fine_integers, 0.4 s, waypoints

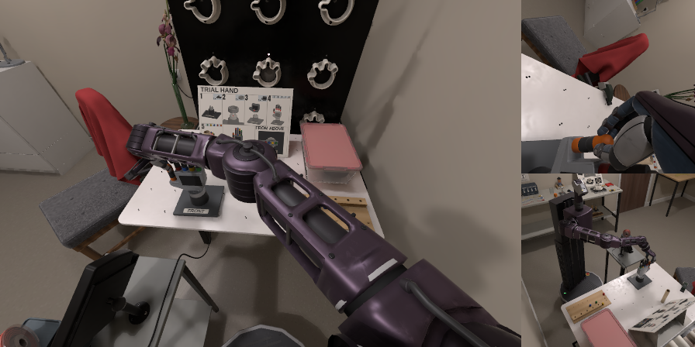R 632 165 183, 17 -23 -96, 83 56 1, 11, tips 12 26 104, 18 47 105, 3 52 105, -10 44 102, -23 45 92. Base. Head -14 46. Camera 128 -20 613, 68 -16 -72, -24 -97 0
63170,16512,18287,13555,25316,-1828,1071,1172,2616,10371,1807,4708,10510,316,5186,10545,-1028,4405,10229,-2339,4496,9156,0,0,0,-2387,8002

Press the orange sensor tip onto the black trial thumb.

63279,16502,18128,13563,25317,-1848,2278,1208,2004,10398,1818,5690,10537,300,5838,10567,-1029,5430,10229,-2338,5621,9156,-10,20,-1,-2380,8000
